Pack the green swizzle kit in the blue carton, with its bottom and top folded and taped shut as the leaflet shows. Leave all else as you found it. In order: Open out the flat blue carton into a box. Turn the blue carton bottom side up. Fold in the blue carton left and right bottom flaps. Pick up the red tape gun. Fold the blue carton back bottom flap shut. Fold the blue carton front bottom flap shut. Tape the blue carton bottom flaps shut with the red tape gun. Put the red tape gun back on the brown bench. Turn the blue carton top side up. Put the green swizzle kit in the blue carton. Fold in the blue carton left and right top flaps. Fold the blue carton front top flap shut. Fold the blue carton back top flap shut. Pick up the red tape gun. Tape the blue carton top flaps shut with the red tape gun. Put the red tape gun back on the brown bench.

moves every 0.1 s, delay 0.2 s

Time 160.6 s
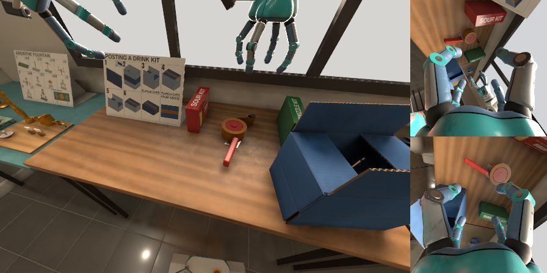C545 R533524337500600500565500576081t500452623i547500623m500548623r452500623e587458289 L454510333558571540443500582079t500546623i546500623m500453623r453500623e366455268 E506544

R499528501e500531501 L499528501e498539499
R500526501e500528501 L499525500e499535499
R500521499e501525500 L500520499e499532499
R500519498e501525500 L500519498e499532499
R500521498e501526500 L500522498e499533499
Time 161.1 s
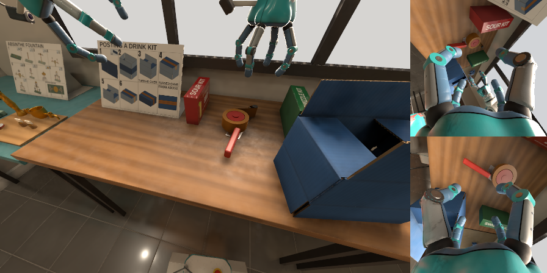C545 R533526337500600500565500576081t500452623i547500623m500548623r452500623e587460290 L454511333558571540443500582079t500546623i546500623m500453623r453500623e365462269 E506544

R500522499e501526500 L500522500e499533500
R500522500e501526500 L500522500e500535500
R500518499e501524500 L500518499e499535499
R500512499e501521500 L500513498e499531499
R500505499 L500505499e501522500
